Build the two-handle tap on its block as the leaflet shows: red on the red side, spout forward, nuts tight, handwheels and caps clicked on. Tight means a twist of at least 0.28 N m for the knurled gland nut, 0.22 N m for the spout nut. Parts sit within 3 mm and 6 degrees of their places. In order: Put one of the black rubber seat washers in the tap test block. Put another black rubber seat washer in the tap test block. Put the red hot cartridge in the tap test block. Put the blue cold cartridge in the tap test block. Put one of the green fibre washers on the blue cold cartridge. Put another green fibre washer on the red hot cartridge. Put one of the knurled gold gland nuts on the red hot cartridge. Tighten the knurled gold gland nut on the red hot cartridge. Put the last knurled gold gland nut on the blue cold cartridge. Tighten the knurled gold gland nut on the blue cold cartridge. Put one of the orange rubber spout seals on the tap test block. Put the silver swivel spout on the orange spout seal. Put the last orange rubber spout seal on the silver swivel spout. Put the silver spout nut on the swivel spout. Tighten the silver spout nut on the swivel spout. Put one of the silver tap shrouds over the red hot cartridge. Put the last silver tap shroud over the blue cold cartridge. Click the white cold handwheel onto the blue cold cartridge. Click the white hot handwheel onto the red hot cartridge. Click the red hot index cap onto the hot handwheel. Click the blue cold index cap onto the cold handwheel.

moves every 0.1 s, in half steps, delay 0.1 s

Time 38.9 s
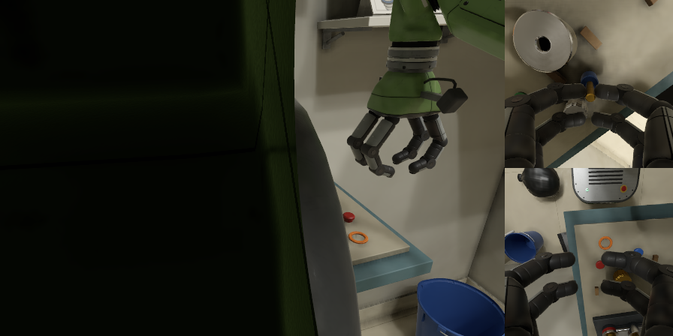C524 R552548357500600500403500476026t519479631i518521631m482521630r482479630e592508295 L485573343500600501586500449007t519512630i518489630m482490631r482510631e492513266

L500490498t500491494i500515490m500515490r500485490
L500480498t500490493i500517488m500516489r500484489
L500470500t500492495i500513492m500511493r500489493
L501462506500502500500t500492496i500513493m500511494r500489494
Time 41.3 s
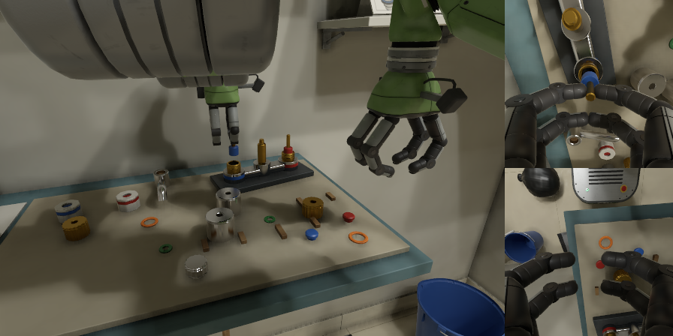C524 R553548357500600500403500476026t519479631i518521631m482521630r482479630e592507294 L483555409500600499517499401005t518512631i518490631m482493630r482507630e488499333

L499502496
Li499502499r500501500
hold
L500500498t500498499i499503499m500501500r500499500
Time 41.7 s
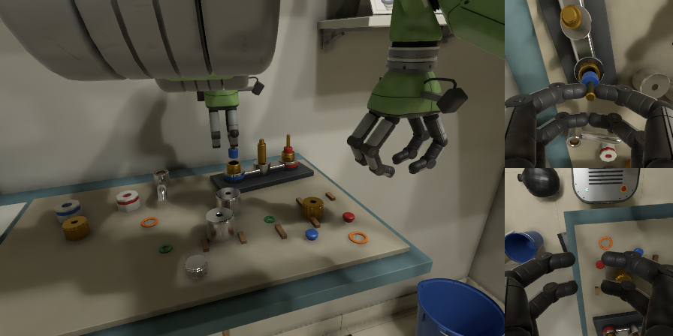C524 R553548357500600500403500476026t519479631i518521631m482521630r482479630e592507294 L483556409500600500516500401006t518512631i518490631m482493630r482507630e488500333

L500504498
L502508498i499503498r500498499
L502512498i499503498
L500516498i499502499r500499500
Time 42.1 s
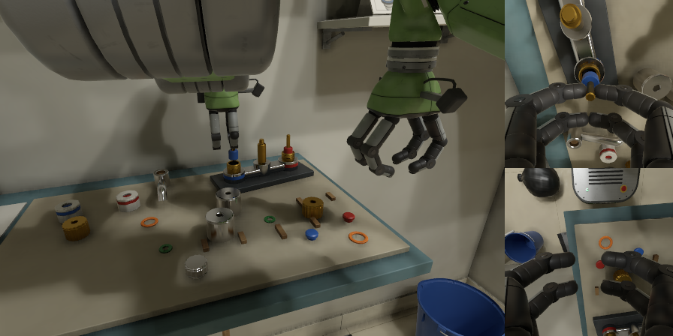C524 R553548357500600500403500476026t519479631i518521631m482521630r482479630e592507294 L483557409500600500517500401006t518512631i518490631m482493630r482507630e488501333

L498518498i499502499
L500516498i499502499
L500510498i499502499
L501506496t500499500i499502499
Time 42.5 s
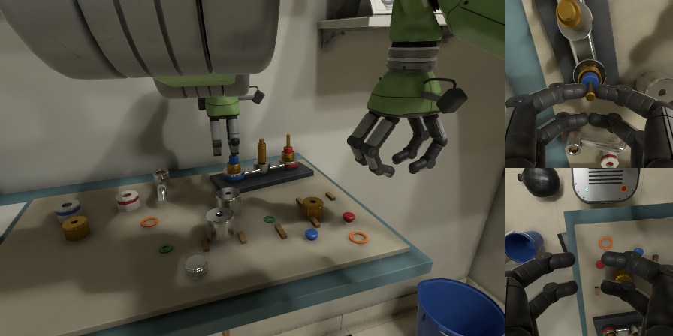C524 R553548357500600500403500476026t519479631i518521631m482521630r482479630e592507294 L483561409500600500517500401006t518512631i518490631m482493630r482507630e488502333

Lm500500501r500500499
L500502498r500501500
hold
Lm500500499
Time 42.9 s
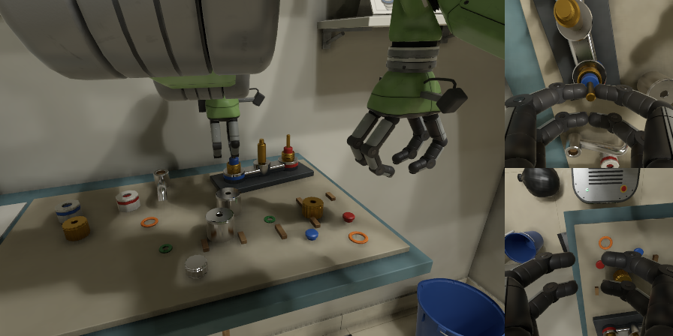C524 R553548357500600500403500476026t519479631i518521631m482521630r482479630e592507294 L483561409500600500517500401006t518512631i518490631m482492631r482507630e488502332

Li500501500
Lt500499500m500499500
Lt500501500i500499500
Lt500502500m500498501r500501500
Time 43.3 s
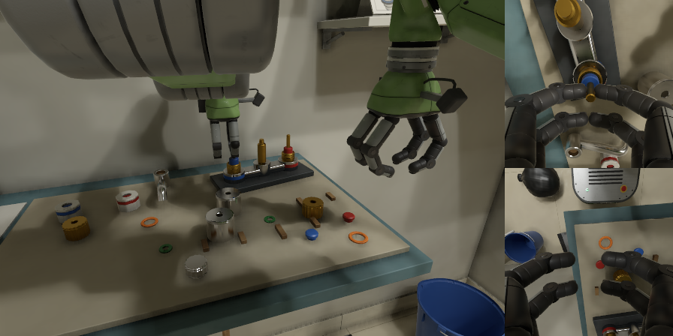C524 R552548357500600500403500476026t519479631i518521631m482521630r482479630e592507294 L483562409500600500517500401006t518512631i518490631m482492630r482508630e488502333

L498498498t500502500i500498500r500503500
L500492498t500503500i500497500m500497500r500504500
L500484498t500505500i500494500m500493500r500508500
L500470498t500510501i500489500m500487500r500512500
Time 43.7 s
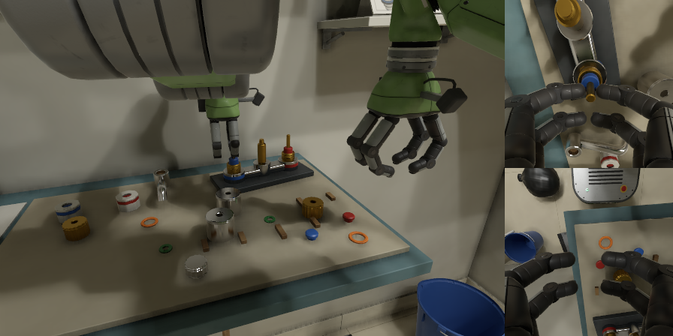C524 R553548357500600500403500476026t519479631i518521631m482521630r482479630e592507294 L483561409500600500516500401012t518515631i518487631m482490631r482511630e488502332

L498460498t500508500i500490500m500488500r500511501
L496460489500504500500i500493500
L491470474500510500500t500501499r500504500
L482486456500518500500
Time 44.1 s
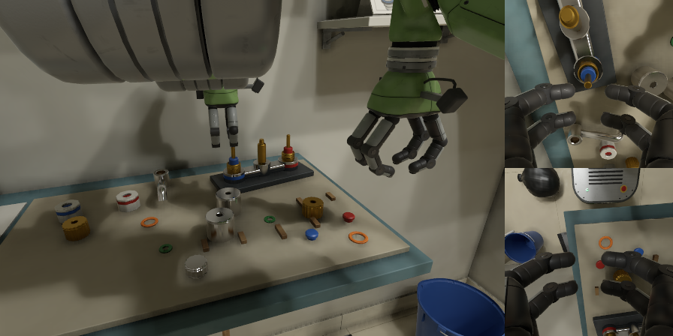C524 R553548357500600500403500476026t519479631i518521631m482521630r482479630e592507294 L483553408500600501514501401031t518524631i518477631m482477631r482522631e488500332

L472502442498526500500
L465514426498534500500
L459524415498540500500
L455532402498544500500
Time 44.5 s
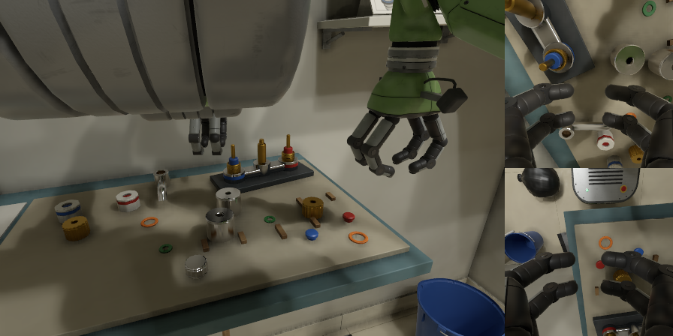C524 R553548357500600500403500476026t519479631i518521631m482521630r482479630e592507294 L477554395501600501493501400032t518524631i518476631m482477631r482524630e486504321

L452534396500546500500
L456532398500546500500
L460532407498544502500
L462532420498538502500
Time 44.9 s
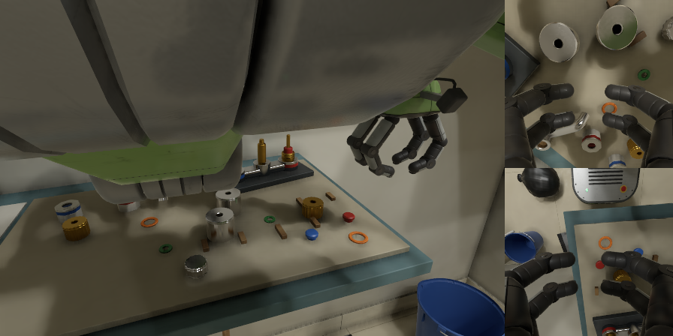C524 R552548357500600500403500476026t519479631i518521631m482521630r482479630e592507295 L467561374501600501461502408032t518524631i518476631m482476631r482524630e485513302

L464534428498534500500
L470530440498528500500
L477526449498524502500
L485528463498516502500
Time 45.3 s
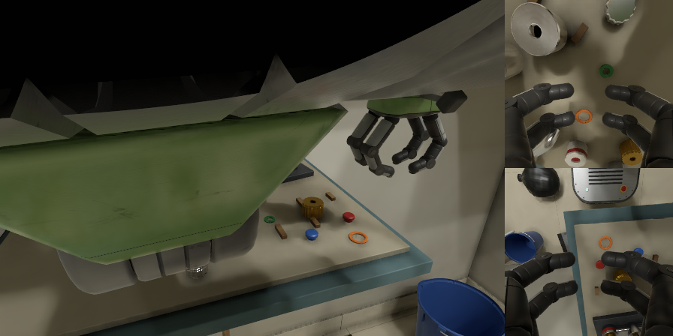C524 R552548357500600500403500476026t519479631i518521631m482521630r482479630e592507295 L460568359501600500440501420032t518524631i518476631m482476631r482524630e487519290

L491530474498510502500
L496524487
L499514496500502500500
hold
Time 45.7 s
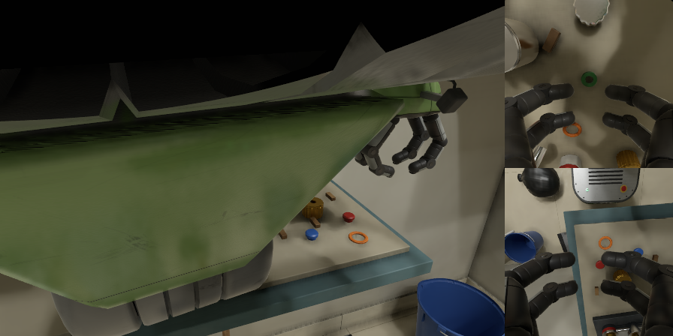C524 R552548357500600500403500476026t519479631i518521631m482521630r482479630e592507295 L458573355501600499435500424032t518524631i518476631m482476631r482524630e488521285

hold
L502500498
hold
hold
L500502498
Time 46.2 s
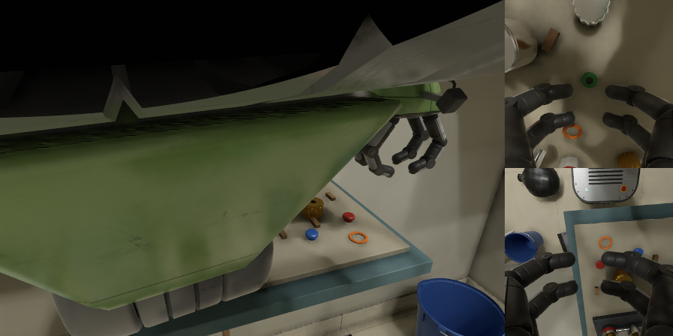C524 R552548357500600500403500476026t519479631i518521631m482521630r482479630e592507295 L458574355501600499435500424032t518524631i518476631m482476631r482524630e488522285

L500506498
L500516498
L500524498
L500524498
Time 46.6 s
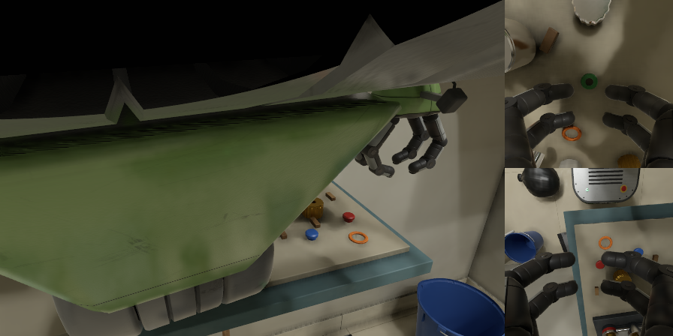C524 R552548357500600500403500476026t519479631i518521631m482521630r482479630e592507295 L458576355501600499435500424032t518524631i518476631m482476631r482524630e488522285

L500520498
L500512498
L502508498
hold
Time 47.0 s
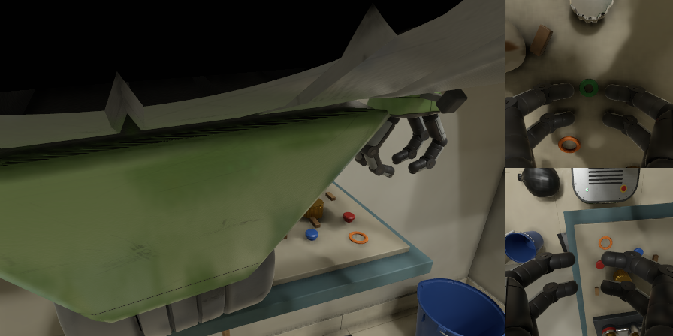C524 R552548357500600500403500476026t519479631i518521631m482521630r482479630e592507295 L458580355501600499435500424032t518524631i518476631m482476631r482524630e488523285

hold
L500502498t500495500i500503500m500502500r500497500
L500502498500498500500t500493500i500508500m500508500r500492500
Li500511500m500511500r500489500
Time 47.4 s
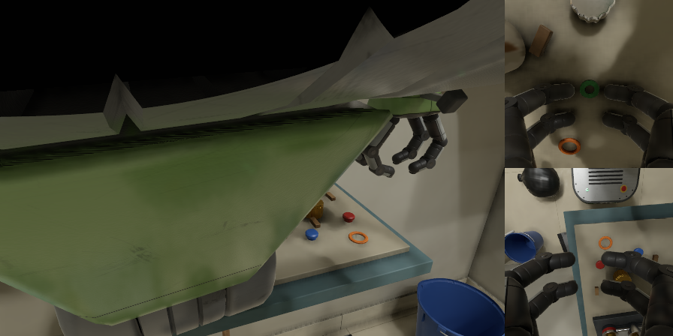C524 R552548357500600500403500476026t519479631i518521631m482521630r482479630e592507295 L458581355501600500435500424027t518521631i518478630m482478630r482523630e488524285

L502502498500500500500i500505500m500505500r500495500
Li500504500m500504500r500495500
Lt500502499i500502499r500499499
L500502498t500498498i500507497m500507497r500493497
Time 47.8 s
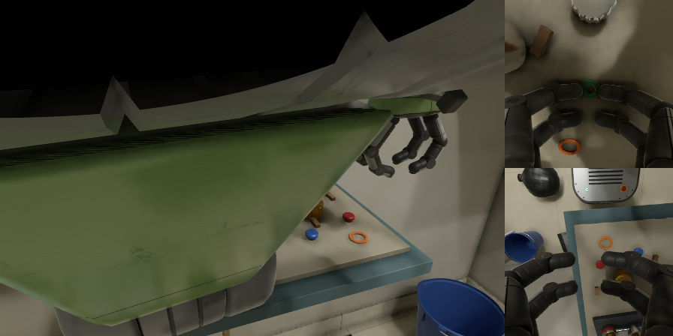C524 R552548357500600500403500476026t519479631i518521631m482521630r482479630e592507295 L459581355501600500435500424016t518517630i518485630m482486630r482514630e488524285

Lt500494496i500512494m500511494r500489494
L498496498t500492496i500513493m500511493r500489494
L498490498t500490496i500515493m500510496r500490496
L500480498t500489495i500516492
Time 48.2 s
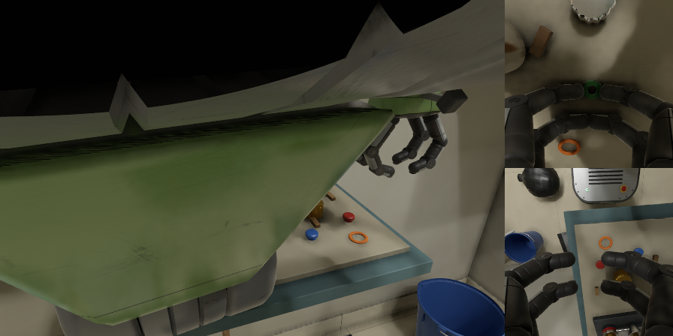C524 R552548357500600500403500476026t519479631i518521631m482521630r482479630e592507295 L458580355501600499435500424015t518518630i518487630m482494626r482507626e488524285

L502472500
L508464512t500491495i500514492m500507496r500493496
L514460525t500493496i500512494m500504498r500496498
L519456540t500494497i500509495m500502499r500498499
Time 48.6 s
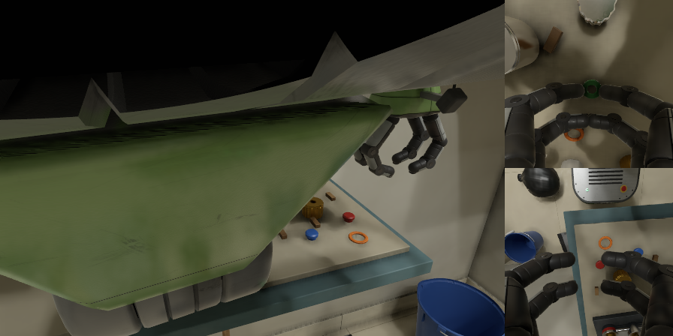C524 R552548357500600500403500476026t519479631i518521631m482521630r482479630e592507295 L459574357501600500435500424014t518518631i518487631m482494628r482506628e488522286

L523456551t501496498i500508496m500501500r500499500
L529454564i500506497m500499501r500501501
L535456574t500497499i500505497m500498501r500502501
L543454585t500498499i500504498m500498501r500502501
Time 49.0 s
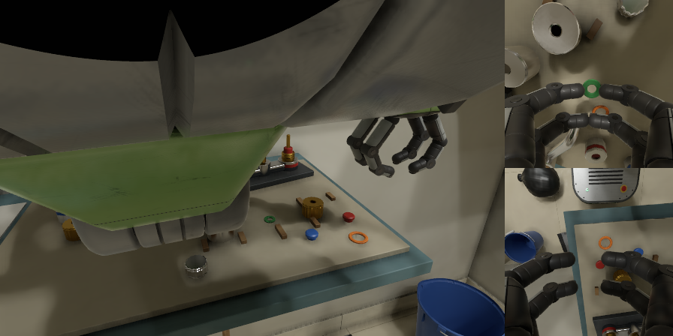C524 R552548357500600500403500476026t519479631i518521631m482521630r482479630e592507295 L465565369501600499435500424014t519518631i518487631m482493629r482507629e486517295

L548452592m500498501r500502501
L547454598i500503498
L545458600
L539462595i500504498
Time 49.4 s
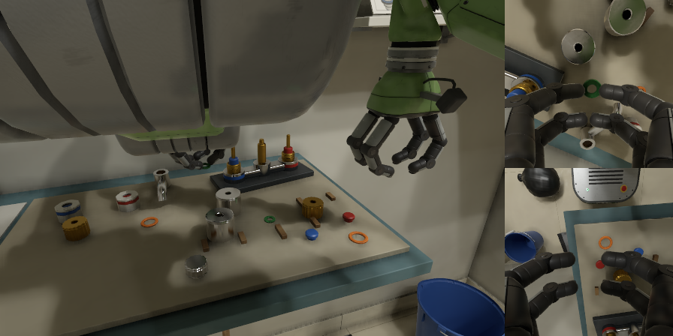C524 R552548357500600500403500476026t519479631i518521631m482521630r482479630e592507295 L474556389501600499435499424014t519518631i518488631m482491630r482509630e485509313

L535466584t500497498i500505497m500501499r500499499
Re500498500 L534472571t500496498m500502499r500498499e510472565
L530480556i500506497
L521492540i500507497m500502499r500498499
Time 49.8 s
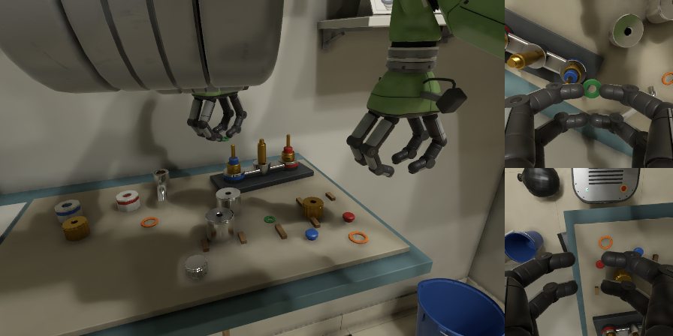C524 R552548357500600500403500476026t519479631i518521631m482521630r482479630e592507294 L482549407501600498435499424014t519518631i518487631m482492629r482508629e487500331

L513502527
L508510512i500506497
L502512502
Li500505497m500499500r500501500
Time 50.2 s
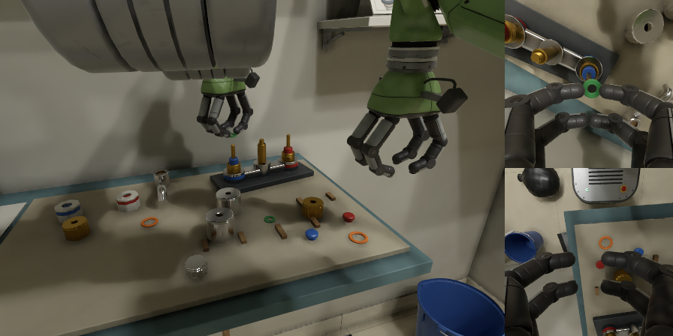C524 R553548357500600500403500476026t519479631i518521631m482521630r482479630e592507294 L484550412501600499435500424014t519518631i518488631m482493629r482508628e488498337

Lt500497498
hold
hold
Lt500496498m500501500r500499500
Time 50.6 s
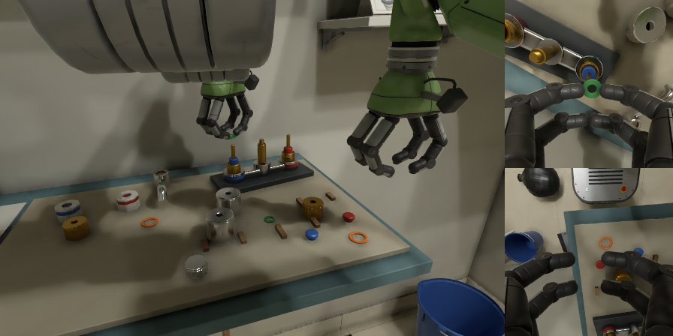C524 R553548357500600500403500476026t519479631i518521631m482521630r482479630e592507294 L484551412501600499435500424014t519518631i518488631m482492629r482508629e488498336

L500500498i500506497
L502506498
L504512499
L502518498
L500522498i501505497
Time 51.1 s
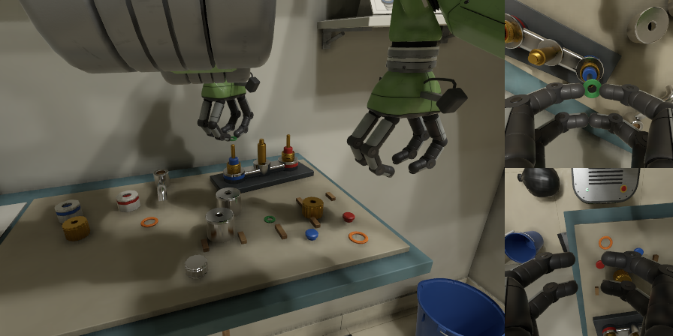C524 R553548357500600500403500476026t519479631i518521631m482521630r482479630e592507294 L485553412501600499435500424014t519518631i518488631m482493629r482508629e488499336

L501528496
L502532498m500499500r500501500
L500530500
L500524500t500497499i501504498
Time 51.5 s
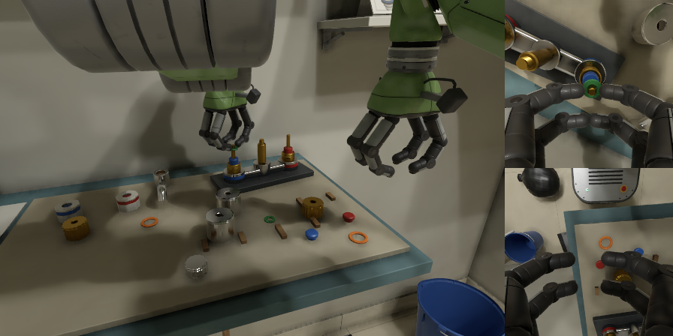C524 R553548357500600500403500476026t519479631i518521631m482521630r482479630e592507294 L485559413501600499435500424014t519518631i518488631m482493629r482508629e488501336

L498518498t500496498i501505497
L500510498i501506497m500501500r500499500
L501504496i501506497
Li501506497
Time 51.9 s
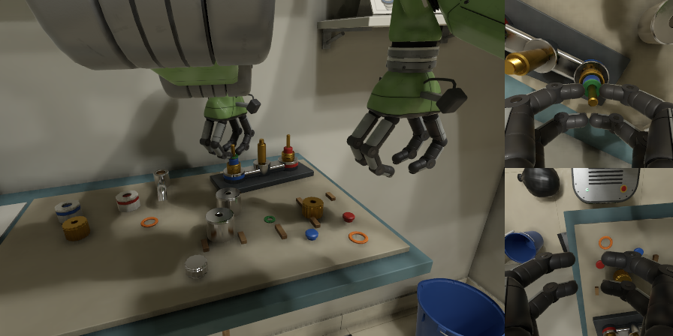C524 R553548357500600500403500476026t519479631i518521631m482521630r482479630e592507294 L485563413501600499435500424014t519518631i518488631m482492629r482509629e488503336

Li501506497
L498500498
Lt500497499i501504498
R504494499 Lt500499500i500501500
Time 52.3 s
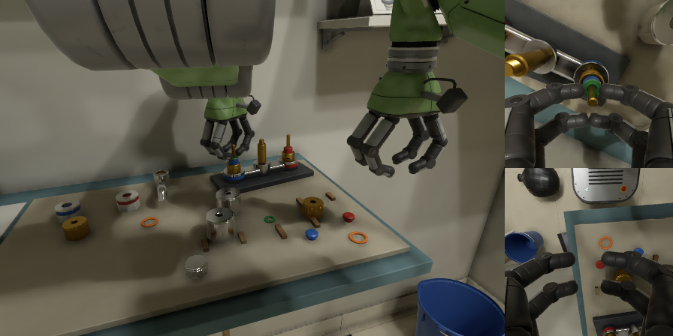C524 R553548357500600500403500476026t519479631i518521631m482521630r482479630e592507294 L485563413501600499435500424014t519518631i518488631m482493629r482508629e488503336

R509490498 Lt500501500i500499500m500499500r500501500
R518492499 Lt500502500m500498500r500502500
R524498502 Lt500503500i500497500m500497500r500503500
R520504502 Lt500505500i500492500m500489501r500510501
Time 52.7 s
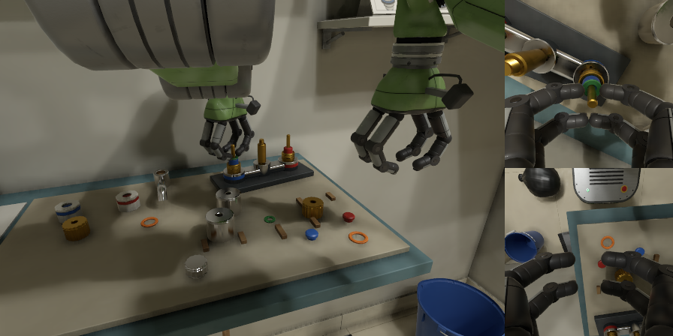C524 R555547357500600500403500476026t519479631i518521631m482521630r482479630e592506293 L484563413501600499435500424016t519519631i518487631m482492629r482509629e488503336

R512506500 Lt500507501i500490500m500486502r500513502
L500492498t500503500i500492500r500511502
L500482498t500500499m500493501r500507501
R500500498 L498470498m500497500
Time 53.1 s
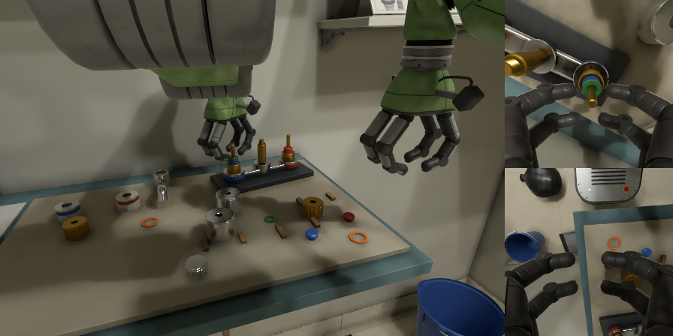C524 R558548358500600500403500476026t519479631i518521631m482521630r482479630e592506292 L485563413501600499435500424031t519525632i518478631m482479630r482520630e488503336

R500500498 L498460498
L501452494
L505452485500496500500
Re497514506 L512468466500488500500e501490494
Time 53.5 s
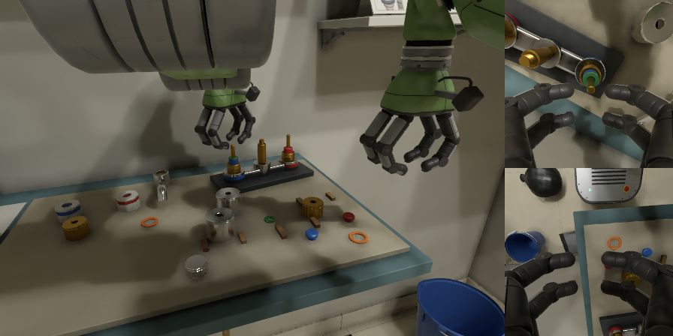C524 R558548358500600500403500476026t519479631i518521631m482521630r482479630e592506292 L485555412501600500435500424031t519524630i518476631m482477631r482524631e488500336

L520488447500480500500e508514455
L528508428500474500500e512532437
L530524416498470500500
L533540408498468500500
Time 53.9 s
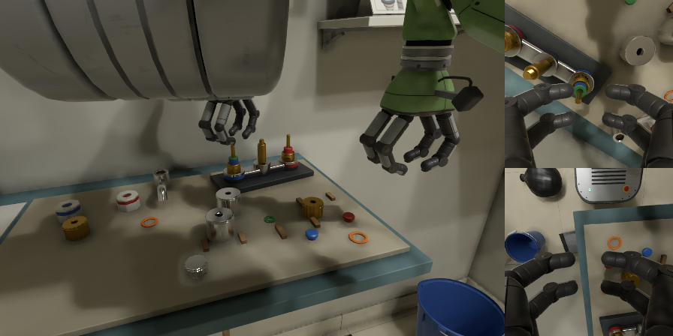C524 R558548358500600500403500476026t519479631i518521631m482521630r482479630e592508293 L489552403501600501446501416031t519524630i518476631m482476630r482524631e490503326

L537548407498466500500
L536550413498468500500
L532550425498472500500
L525546440498478500500
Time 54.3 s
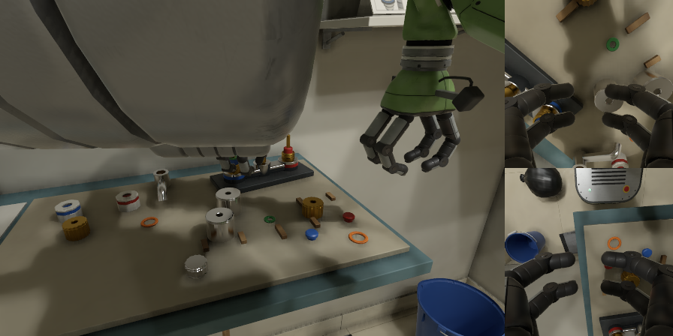C524 R558548358500600500403500476026t519479631i518521631m482521630r482479630e592508293 L496561384501600501467501406031t519524630i518476631m482476630r482524631e493510308

L519542453498482500500
L510540467500488500500
L506536481500494500500
L504524491
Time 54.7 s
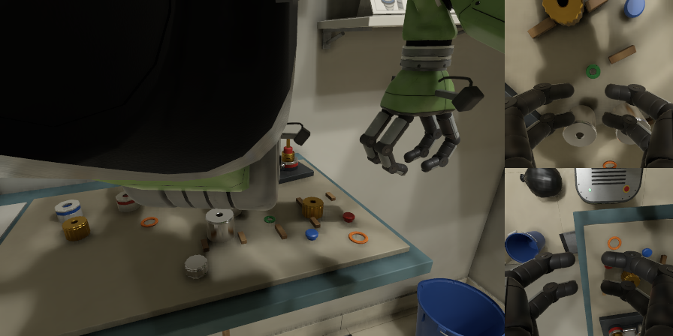C524 R558548358500600500403500476026t519479631i518521631m482521630r482479630e592508293 L501570374500600500480500402031t519524630i518476631m482476630r482524631e493514298

L501514494
L501506496
hold
hold
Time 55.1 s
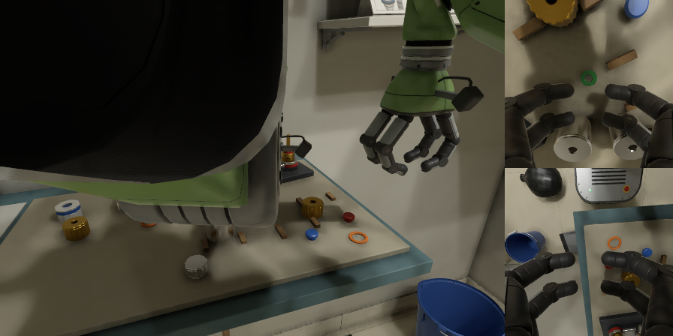C524 R558548358500600500403500476026t519479631i518521631m482521630r482479630e592508293 L501574373500600500481500402031t519524630i518476631m482476630r482524631e493516297

L500504500500498500500
L500508500
L500518498
L503524496
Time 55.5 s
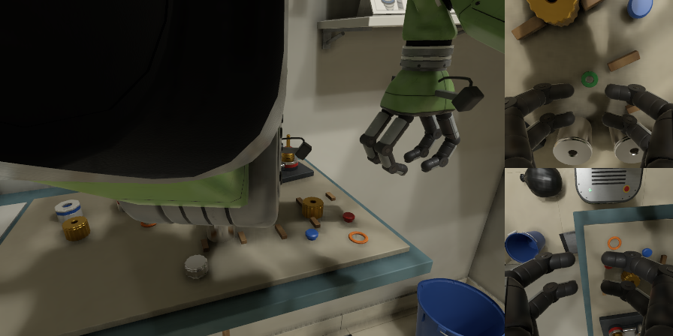C524 R558548358500600500403500476026t519479631i518521631m482521630r482479630e592508293 L501575373500600500482500402031t519524630i518476631m482476630r482524631e493516297

L501524496
L501520496
L501516496
L502510498
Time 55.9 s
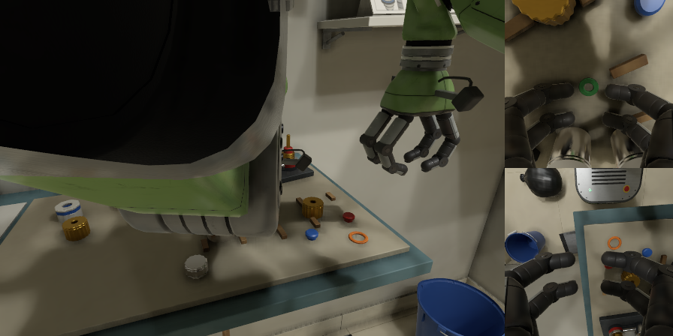C524 R558548358500600500403500476026t519479631i518521631m482521630r482479630e592508293 L501581372500600500482500402031t519524630i518477631m482476630r482524631e493517297

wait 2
Li500499501
Lt499500501i500498501m500499501
Lt499496501i500502501m500502501r500498501
Lt500491501i500508501m500508501r500492501
Lt500497500i500503500m500503500r500497500
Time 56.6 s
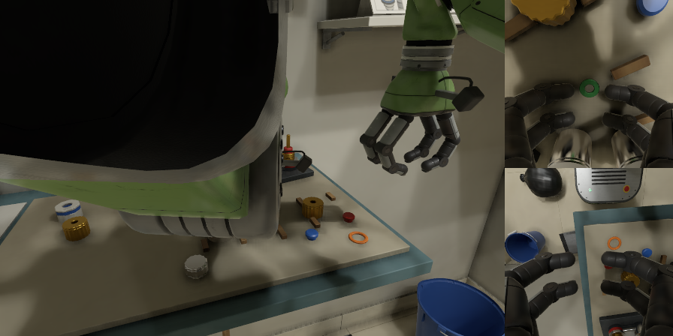C524 R558548358500600500403500476026t519479631i518521631m482521630r482479630e592508293 L501581373500600500482500402030t518523630i518477630m482477630r482523630e493518297

Lt500498498i500506497m500506497r500494497
L499504496t500495496i500510494m500511494r500489494
Lt500492496i500513493m500513493r500487493
L500500498i500510496m500510496r500490496
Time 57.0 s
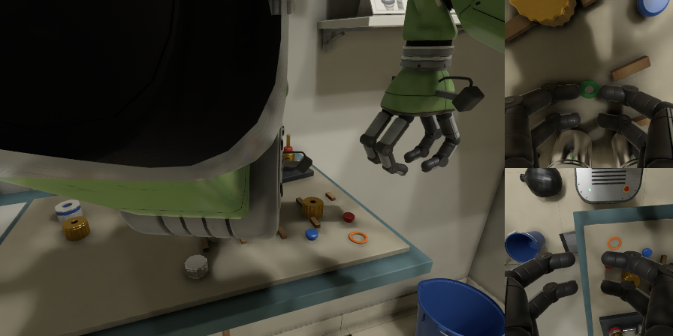C524 R558548358500600500403500476026t519479631i518521631m482521630r482479630e592508293 L502581372500600500482500402016t518517628i518485628m482485628r482515628e493518296

Lt500492498i500512496m500506499r500494499
Lt500491497i500513495m500504500r500496500
L500498498t500490496i500515493m500505499r500495499
L500494498
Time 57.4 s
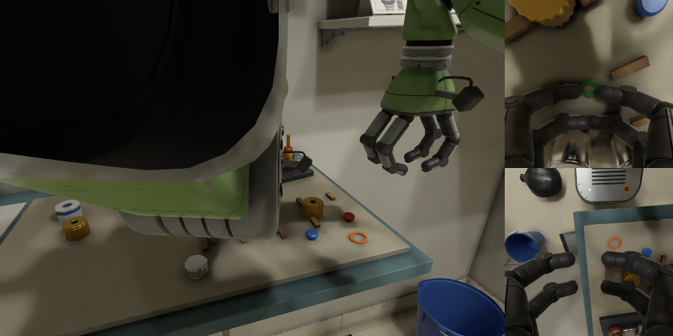C524 R558548358500600500403500476026t519479631i518521631m482521630r482479630e592508293 L502581372500600500482500402015t518516629i518485629m482494625r482507625e493518297

L500484498
L502472500t500491495i500513493m500503498r500497498e500498502
L503464507500498500500t500492495i500512494m500502499r500498499e500494510
L505462515500496500500t501493496i500510495m500501500r500499500e502488521
